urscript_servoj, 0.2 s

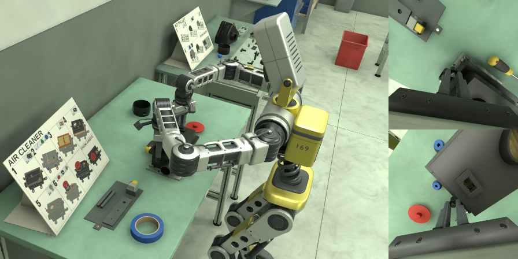R joints 89 13 -85 87 -91 94 -79, 443 1 104, 0 0 -100, 45 89 0, 14. L joints 91 50 -88 105 -89 93 79, 439 217 107, 0 0 -100, 42 -91 0, 14. Torso joints 394. Base. Camera -61 1363 1075, 25 -79 -56, -92 -38 11
servoj([1.5467, 0.2265, -1.4892, 1.5163, -1.5955, 1.6466, -1.3846]) # right
rq_move(223) # right
servoj([1.5951, 0.8794, -1.5405, 1.8300, -1.5477, 1.6145, 1.3824]) # left
rq_move(222) # left
set_torso([0.394])
set_base([0.000, 0.000, 0.0000])

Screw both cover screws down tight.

servoj([1.5473, 0.2253, -1.4952, 1.5144, -1.5953, 1.6422, -1.8737]) # right
servoj([1.5857, 0.8776, -1.5373, 1.8272, -1.5535, 1.6143, 1.8610]) # left
set_torso([0.395])
